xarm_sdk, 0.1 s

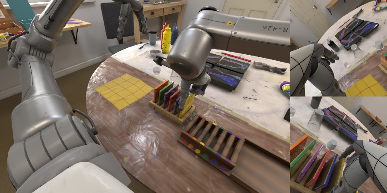R 471 230 90, 0 0 -100, 100 5 0, 59, tips 10 -1 134, 16 100 136, 7 48 68, -11 46 61. L 445 507 263, 0 0 -100, -100 0 0, 104, tips 9 10 133, 25 -112 135, 7 -113 135, -11 -113 131. Base. Head 48 40. Camera 110 67 412, 51 56 -65, 74 -67 0
right.set_servo_cartesian([470.7, 230.4, 90.2, 179.9, 0.0, 92.7])
right.set_gripper_position(480)
right.move_thumb(10.1, -0.9, 134.3)
right.move_index(16.5, 99.6, 135.6)
right.move_middle(6.7, 48.1, 68.4)
right.move_ring(-10.8, 46.0, 60.5)
left.set_servo_cartesian([444.6, 507.2, 262.5, 179.9, -0.1, -90.0])
left.set_gripper_position(850)
left.move_thumb(8.8, 9.9, 133.1)
left.move_index(24.9, -112.5, 134.8)
left.move_middle(6.5, -112.6, 135.3)
left.move_ring(-11.4, -113.2, 131.3)
base.move(0.0, 0.0, 0.0)
head.move(48.1, 40.4)

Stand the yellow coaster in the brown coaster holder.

right.set_servo_cartesian([471.3, 231.0, 99.5, 180.0, -0.1, 92.8])
right.set_gripper_position(357)
right.move_thumb(9.1, 15.1, 135.4)
right.move_index(17.3, 82.6, 136.2)
right.move_middle(6.6, 48.5, 68.0)
right.move_ring(-10.8, 45.9, 60.4)
left.set_servo_cartesian([444.5, 507.1, 262.6, 179.9, -0.1, -90.0])
